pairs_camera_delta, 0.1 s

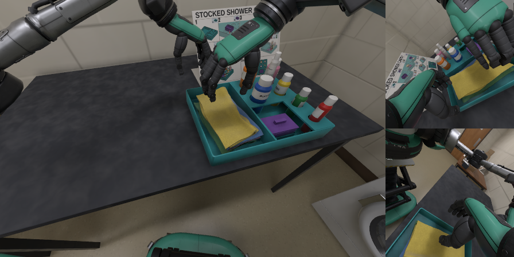R 83 -84 326, 2 64 76, -97 20 -14, 63, tips 15 8 125, 21 86 126, 4 86 125, -13 87 122, -28 89 109. L 0 -183 425, 2 64 77, -95 24 -18, 56, tips 15 -11 125, 21 -83 126, 4 -82 125, -12 -80 122, -28 -85 109. Base. Head 6 37. Camera 390, -2 -65 -76

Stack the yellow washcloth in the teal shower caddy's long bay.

R: position x=-15 y=-11 z=-20 rotation rx=+0.0 ry=+0.6 rz=+0.8 grip=+29 thumb thumb_x=+0 thumb_y=-16 thumb_z=+0 index index_x=+0 index_y=+18 index_z=-1 middle middle_x=+0 middle_y=+18 middle_z=+0 ring ring_x=+0 ring_y=+17 ring_z=+0 little little_x=+0 little_y=+14 little_z=-6 | L: position x=-42 y=+7 z=-25 rotation rx=-0.6 ry=-1.3 rz=-1.5 grip=+30 thumb thumb_x=+0 thumb_y=+17 thumb_z=+0 index index_x=+0 index_y=-17 index_z=+0 middle middle_x=+0 middle_y=-19 middle_z=+0 ring ring_x=+0 ring_y=-16 ring_z=+0 little little_x=+0 little_y=-13 little_z=-3 | base forward=+0 left=+0 turn_left=+0.0 | head pan=-0.1 tilt=+0.0
